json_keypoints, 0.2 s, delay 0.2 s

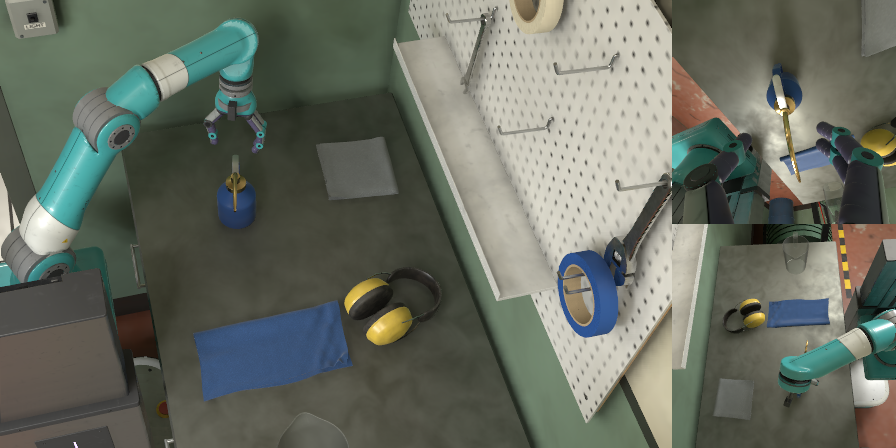R 208 -383 213, -17 7 -98, -37 -93 0, 64, tips 0 -40 122, 10 39 123, -10 39 123. Camera -935 -190 1629, 53 -19 -82, -26 -96 6
{"arm": {"points": [228.1, -391.6, 330.6, 223.9, -344.3, 212.6, 192.5, -422.6, 212.5], "thumb": [0.0, -39.8, 122.1], "index": [9.7, 38.8, 123.2], "middle": [-9.7, 39.1, 122.9]}}

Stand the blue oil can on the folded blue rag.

{"arm": {"points": [220.9, -387.7, 273.4, 215.8, -340.3, 155.4, 186.1, -419.5, 155.2], "thumb": [0.0, -39.7, 122.0], "index": [9.7, 39.6, 122.7], "middle": [-9.7, 39.5, 122.9]}}
